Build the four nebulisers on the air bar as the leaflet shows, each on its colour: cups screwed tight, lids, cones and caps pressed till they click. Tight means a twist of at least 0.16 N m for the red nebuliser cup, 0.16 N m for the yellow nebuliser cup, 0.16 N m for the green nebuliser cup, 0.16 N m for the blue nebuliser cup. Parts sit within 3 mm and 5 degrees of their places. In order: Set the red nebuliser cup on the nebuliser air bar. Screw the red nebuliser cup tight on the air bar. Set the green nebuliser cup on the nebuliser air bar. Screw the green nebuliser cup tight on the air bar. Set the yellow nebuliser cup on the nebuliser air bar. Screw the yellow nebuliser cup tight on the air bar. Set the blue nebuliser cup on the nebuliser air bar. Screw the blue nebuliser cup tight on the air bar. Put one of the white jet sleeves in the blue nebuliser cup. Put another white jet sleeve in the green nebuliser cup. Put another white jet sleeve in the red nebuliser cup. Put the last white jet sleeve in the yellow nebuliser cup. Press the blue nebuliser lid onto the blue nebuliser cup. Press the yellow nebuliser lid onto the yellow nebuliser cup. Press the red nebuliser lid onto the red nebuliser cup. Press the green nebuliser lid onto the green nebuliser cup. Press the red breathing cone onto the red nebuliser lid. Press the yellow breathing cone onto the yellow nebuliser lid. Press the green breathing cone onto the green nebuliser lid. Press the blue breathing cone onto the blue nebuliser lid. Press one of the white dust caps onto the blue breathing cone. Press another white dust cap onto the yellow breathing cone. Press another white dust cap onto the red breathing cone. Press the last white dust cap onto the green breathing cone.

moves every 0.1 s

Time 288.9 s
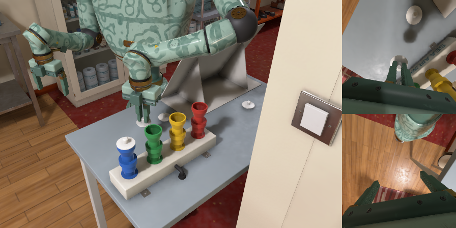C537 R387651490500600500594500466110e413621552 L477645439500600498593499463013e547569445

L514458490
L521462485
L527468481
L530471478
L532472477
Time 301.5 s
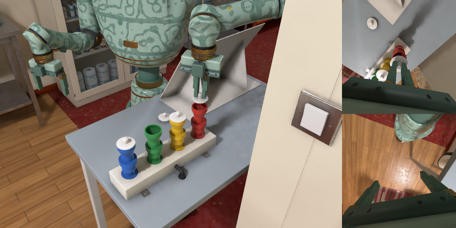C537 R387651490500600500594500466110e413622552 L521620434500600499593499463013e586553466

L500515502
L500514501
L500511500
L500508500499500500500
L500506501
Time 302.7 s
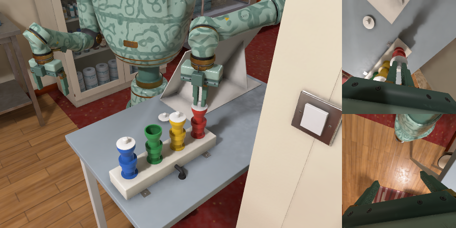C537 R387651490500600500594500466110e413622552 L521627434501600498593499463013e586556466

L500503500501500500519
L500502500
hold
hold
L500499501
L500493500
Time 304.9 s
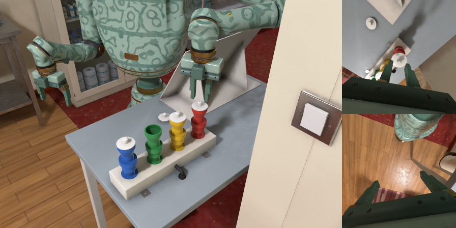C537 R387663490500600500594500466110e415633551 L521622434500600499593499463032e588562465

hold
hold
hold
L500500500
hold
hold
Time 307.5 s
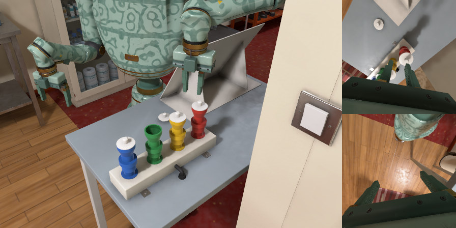C537 R387663490500600500594500466110e415634551 L514617437500600498594499466032e582545459

L460518517500496500500
L464524523500496500500
L469526529500496501500
L478527536500496501500
L487526541500497501500
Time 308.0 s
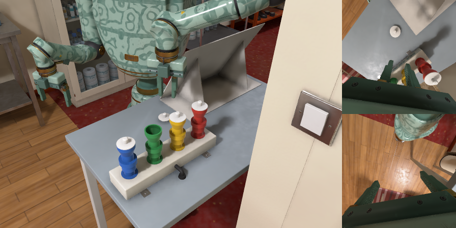C537 R387663490500600500594500466110e415634551 L496629450501600498596499474032e563546445

L493525542500497501500
L496524540501496500500
L498521532501497500500
L499519524500498500500
L500516513
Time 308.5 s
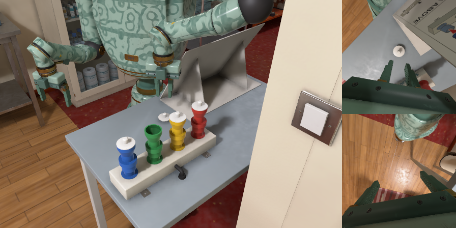C537 R387663490500600500594500466110e415634551 L493642468501600498598499479032e552556440

L500513505
L500509501
L500505500
L500502500
hold
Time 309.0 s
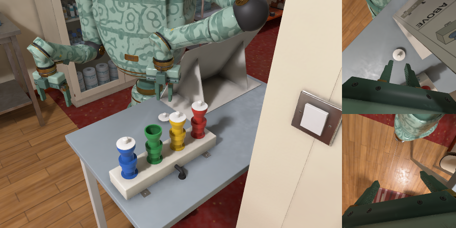C537 R387663490500600500594500466110e415634551 L493647469501600498598499479032e551560439

hold
L500500500
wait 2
L500506500e505511502
L500514499500499500500e507521504
L501520499
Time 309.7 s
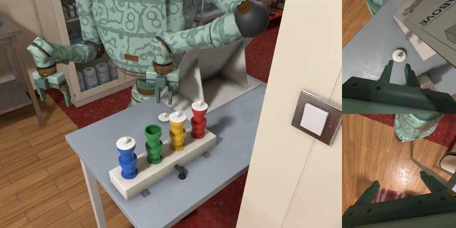C537 R387663490500600500594500466110e414634551 L493651469501600498598499480032e552564440

L501522500
L500524501
L500524501
L500520500
L501513500
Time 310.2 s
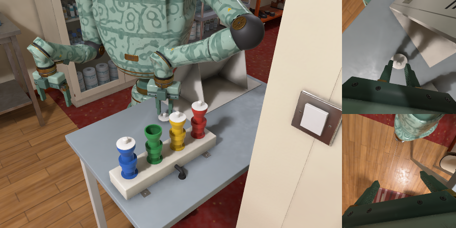C537 R387663490500600500594500466110e415634551 L493663469501600498598499480032e551573441

L500508501
L500504500
hold
L500500500
L500500501500500500475
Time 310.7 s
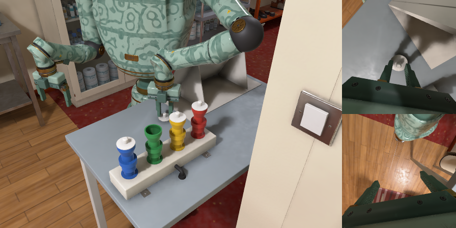C537 R387663490500600500594500466110e414634551 L493665469500600498598499480032e551575442

hold
hold
hold
L500498500
L500494500
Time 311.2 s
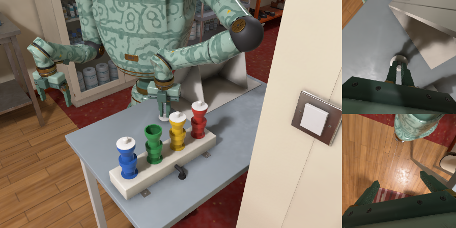C537 R387663490500600500594500466110e414634551 L493664469500600498598499480013e551575442

L500488500
L500481500
L500478500
L500486500500500500500
L500495501
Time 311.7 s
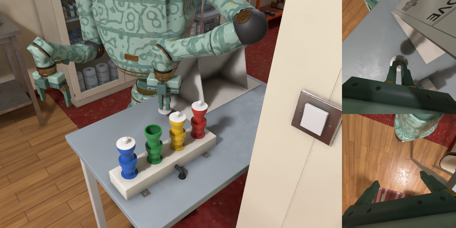C537 R387663490500600500594500466110e414634551 L493656469500600498598499480013e552570441

hold
hold
L499492497500501500500
L499483492500502500500
L498476482500502500500
L497473472500503500500
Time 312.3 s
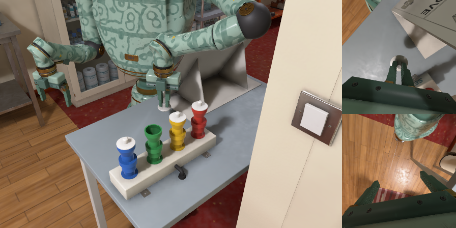C537 R387663490500600500594500466110e414634551 L493650465500600498597500478013e554564441

L496472463500503500500
L495472458500503500500
L495473456500503500500
L495472455500503500500
L496473455500503499500
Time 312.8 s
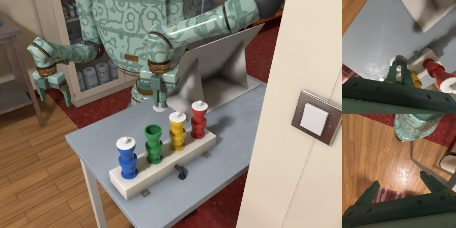C537 R387663490500600500594500466110e414634551 L491634443500600499596500472013e559552442

L496473455499504499500
L495473455499504500500
L495474456500503500500
L496474457500503500500
L496477459499503500500
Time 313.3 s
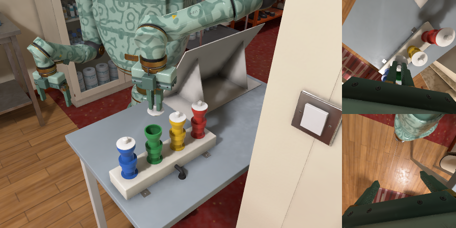C537 R387663490500600500594500466110e414634551 L489620419501600500594499466013e555546442

L497483464499502500500
L497490472499502499500
L499500484
L500508495
L500509500
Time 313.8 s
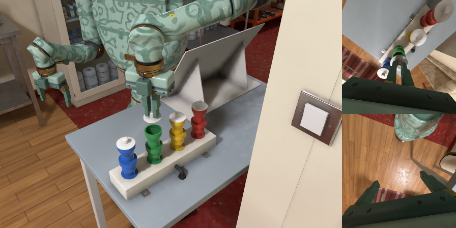C537 R387663490500600500594500466110e414634551 L488616406501600499593498463013e550546440

L500505500
L500502500
L500501501
hold
hold
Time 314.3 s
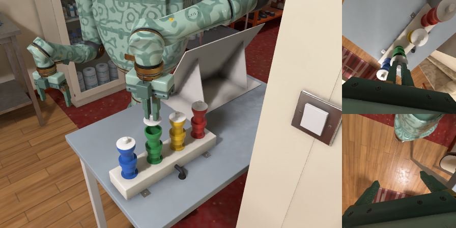C537 R387663490500600500594500466110e414634551 L488618406501600499593498463013e550547440

hold
L500506501
L500512501500500501500
L500514501
L501514501
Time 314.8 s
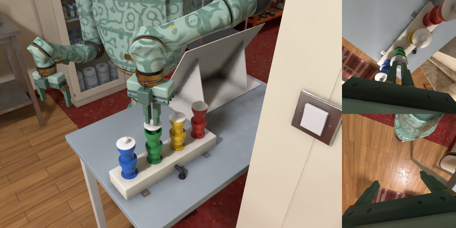C537 R387663490500600500594500466110e414634551 L487623407500600499593499463013e550549440

L500511500
L500508500
L500506500
L500505501
L500505501
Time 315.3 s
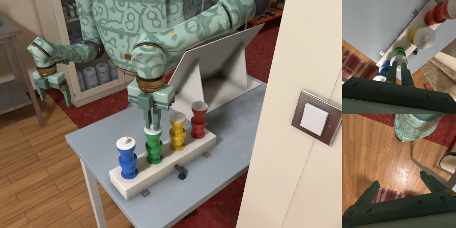C537 R387663490500600500594500466110e414634551 L487626407500600499593499463013e550552439

L500507501
hold
hold
L501504501
L501502501501500500519
hold
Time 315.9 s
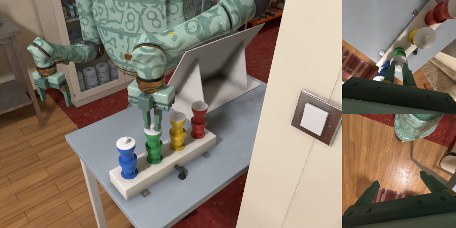C537 R387663490500600500594500466110e414634551 L488627406500600499593499463032e550552439

L500501500
hold
hold
L500494501e499493500
L500488501
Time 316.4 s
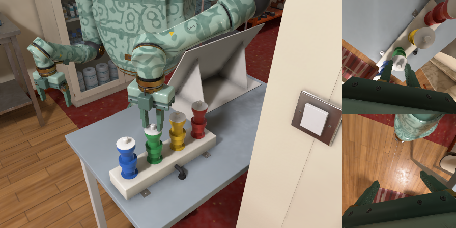C537 R387663490500600500594500466110e415634551 L488626406500600499593499463032e550551439

L500478502
L501469502
L501462503
L502460507
L505462514
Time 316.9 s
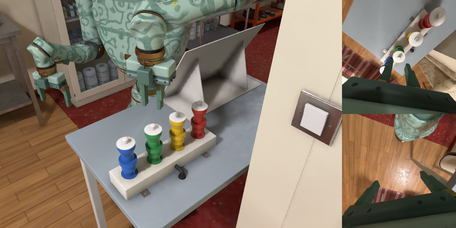C537 R387663490500600500594500466110e415634551 L488608409500600499593499463032e552542441

L507467520
L508476521
L506485519
L504492513
L503495508
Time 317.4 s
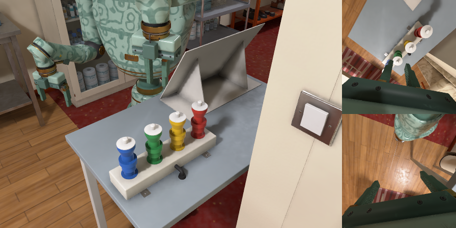C537 R387663490500600500594500466110e415634551 L492598418500600498593499463032e559535445

hold
hold
hold
hold
hold
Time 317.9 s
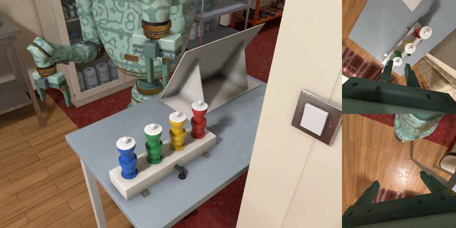C537 R387663490500600500594500466110e415634551 L492598418501600499593499463032e559535446

hold
hold
hold
hold
hold
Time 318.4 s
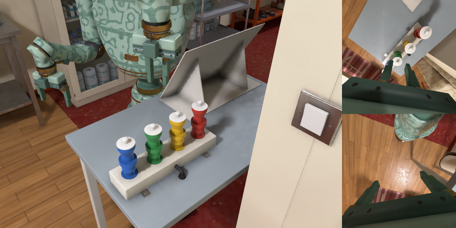C537 R387663490500600500594500466110e415634551 L492598418501600499593499463032e559535446

done
